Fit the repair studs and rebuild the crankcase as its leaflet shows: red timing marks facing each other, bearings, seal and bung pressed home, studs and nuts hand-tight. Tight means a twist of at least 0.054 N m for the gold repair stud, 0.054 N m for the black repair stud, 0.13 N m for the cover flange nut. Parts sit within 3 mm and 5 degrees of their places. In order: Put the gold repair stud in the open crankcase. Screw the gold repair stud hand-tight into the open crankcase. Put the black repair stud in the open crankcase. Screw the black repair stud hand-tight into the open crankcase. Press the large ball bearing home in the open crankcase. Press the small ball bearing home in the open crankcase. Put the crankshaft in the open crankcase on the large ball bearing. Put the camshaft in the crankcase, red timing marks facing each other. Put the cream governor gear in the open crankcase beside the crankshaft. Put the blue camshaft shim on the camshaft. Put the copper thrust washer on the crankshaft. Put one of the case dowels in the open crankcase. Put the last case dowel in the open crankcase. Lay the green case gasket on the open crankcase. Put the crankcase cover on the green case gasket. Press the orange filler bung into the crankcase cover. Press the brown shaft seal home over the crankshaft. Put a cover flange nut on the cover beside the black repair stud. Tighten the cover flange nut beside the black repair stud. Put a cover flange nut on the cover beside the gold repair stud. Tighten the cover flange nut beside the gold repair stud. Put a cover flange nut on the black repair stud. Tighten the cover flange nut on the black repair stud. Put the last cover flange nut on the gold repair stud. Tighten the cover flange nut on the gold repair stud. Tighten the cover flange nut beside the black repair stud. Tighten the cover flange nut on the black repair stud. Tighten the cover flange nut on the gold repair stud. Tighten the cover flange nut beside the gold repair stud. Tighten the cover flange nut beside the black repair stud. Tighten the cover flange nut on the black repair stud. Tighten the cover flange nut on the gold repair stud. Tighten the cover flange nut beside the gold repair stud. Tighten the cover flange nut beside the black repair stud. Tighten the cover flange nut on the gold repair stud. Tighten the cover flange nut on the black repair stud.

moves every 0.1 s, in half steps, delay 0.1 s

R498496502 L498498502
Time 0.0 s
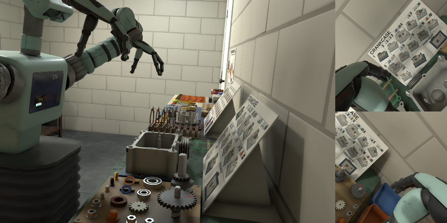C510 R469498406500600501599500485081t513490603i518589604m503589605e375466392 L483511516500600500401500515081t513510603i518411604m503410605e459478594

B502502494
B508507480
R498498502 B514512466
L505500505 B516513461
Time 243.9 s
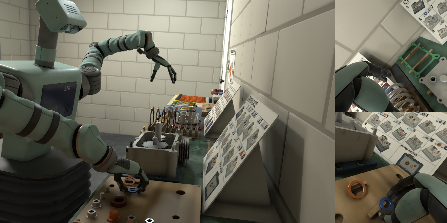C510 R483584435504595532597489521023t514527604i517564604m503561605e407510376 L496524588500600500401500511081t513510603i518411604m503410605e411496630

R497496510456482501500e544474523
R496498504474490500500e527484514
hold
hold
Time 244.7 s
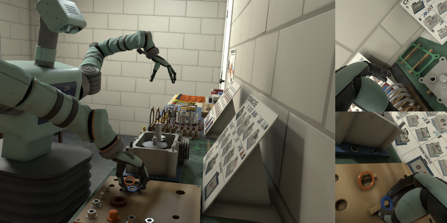C510 R482584436500600501594500535023t514527604i517564604m503561605e415505380 L496524589500600500401500511081t513510603i518411604m503410605e411496630

Rt500501500
R498496498
Rt500503500
R498492500t500503499i500498499
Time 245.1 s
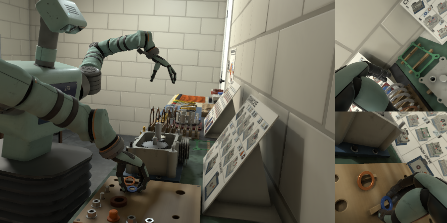C510 R483584436500600501594500535024t513526604i517563606m503561605e415505380 L496524589500600500401500511081t513510603i518411604m503410605e411496630

R498488502t500504499
R498484502t500504499m501498500
R498480500i500498500
R498478498
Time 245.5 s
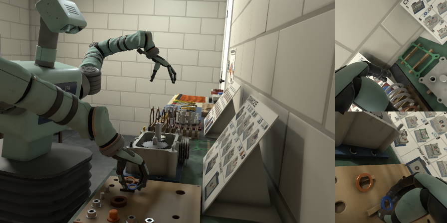C510 R483582436500600501594500535023t513526604i517563605m503561605e415504380 L496524589500600500401500511081t513510603i518411604m503410605e411496630

R498480500t500504499
R498486500i500497500
hold
hold
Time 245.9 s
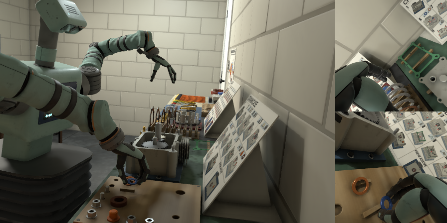C510 R483578436500600501594500535023t513526604i518563605m504561605e413502380 L496524589500600500401500511081t513510603i518411604m503410605e411496630

hold
R498482500
R500464500
R500436502
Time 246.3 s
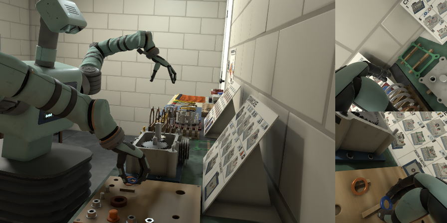C510 R483577436500600501594500535023t513526604i518563605m504561605e413502380 L496524589500600500401500511081t513510603i518411604m503410605e411496630

R501410510500498500500
R505410538498498500500t501505498m500497499
R511426569494498500500t501506498e540452535
R518456595492496499500t501507498i500496499e572452555
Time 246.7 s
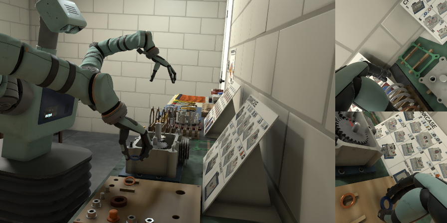C510 R484560440500600500593500536023t513527604i518563605m504560605e411494382 L496524588500600500401500511081t513510603i518411604m503410605e411496630

R522482611494496498500t500505499i500497500
R522494617494498498500
R522496615492498497500
R520496611494496496500t500506498i500496499
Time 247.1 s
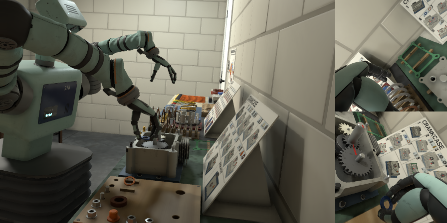C510 R489555463500600494593502538022t514527604i518563606m504560605e429485397 L496524589500600500401500511081t513510603i518411604m503410605e411496630

R519496605494496496500t501507498
R514502585496498496500m500497499e548488587
R508510566498498496500
R502516536t500507498
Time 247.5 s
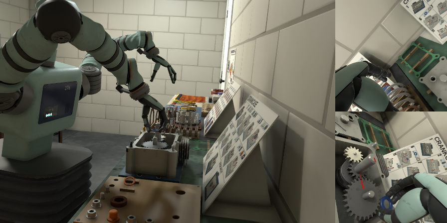C510 R494555485502599488592503539022t514527604i518562605m504560605e443481418 L496524589500600500401500511081t513510603i518411604m503410605e411496630

R499518510
R496510498t500506499i499497500
Rt500504499i499498500m500498500
hold
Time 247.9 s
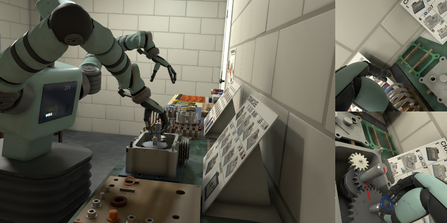C510 R494559490503599488592502540022t514527604i518563605m503560605e447483423 L496524589500600500401500511081t513510603i518411604m503410605e411496630

hold
hold
R498502496504500502500
R498506494508500505500
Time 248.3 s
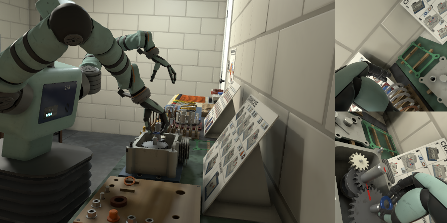C510 R494559490503599488592502540022t514527604i517563605m503560605e447483423 L496524589500600500401500511081t513510603i518411604m503410605e411496630

R496508494508500505500
R496508494506500502500
R496506498504500502500
R496506498
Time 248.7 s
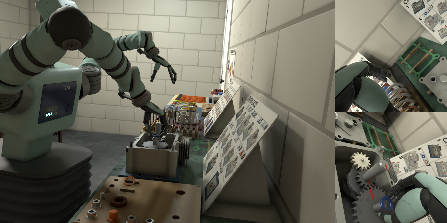C510 R494561490500600493592502540022t514527604i517563605m503560605e447485420 L496524589500600500401500511081t513510603i518411604m503410605e411496630

R498506498
R498506498
R498506498
R498508498
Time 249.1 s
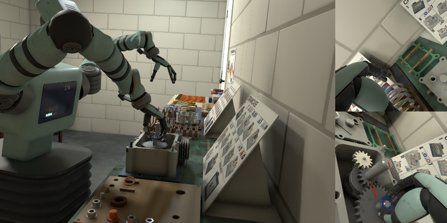C510 R494563490499600494591503540022t514527604i517563605m503560605e448487419 L496524589500600500401500511081t513510603i518411604m503410605e411496630

hold
hold
hold
hold
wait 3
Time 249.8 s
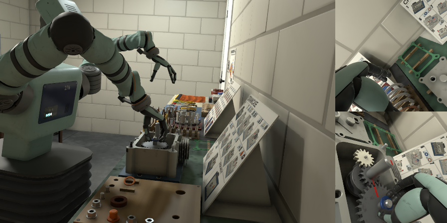C510 R494564490499600494592503540022t514527604i517563605m503560605e448487420 L496524589500600500401500511081t513510603i518411604m503410605e411496630

R496502496500500498500t499504499m500497499
R496506496
R498506498
R498504500
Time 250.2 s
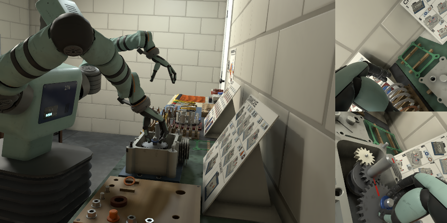C510 R494566489500600494592502540022t514527604i517563605m503560605e449488419 L496524589500600500401500511081t513510603i518411604m503410605e411496630

hold
hold
hold
Rt500502500i500499500m500499500
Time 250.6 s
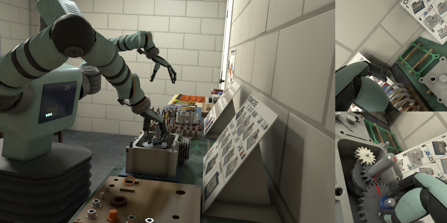C510 R494566489500600494592502540022t514527604i517563605m503560605e449489420 L496524589500600500401500511081t513510603i518411604m503410605e411496630

Rt501500500i500499500m500499500
Rt500499500i500501500m500501500
Rt500498500i500502500m500502500
Rt500498500i500503500m500503500
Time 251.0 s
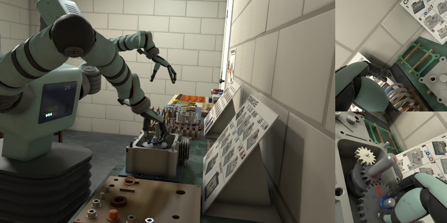C510 R494566490500600494592502540024t514525604i517564606m503561605e449489420 L496524589500600500401500511081t513510603i518411604m503410605e411496630

Rt500497500i500503500m500503500
Rt499488500i500508500m500508500
Rt499487500
Rt499489500i500503500m501504500
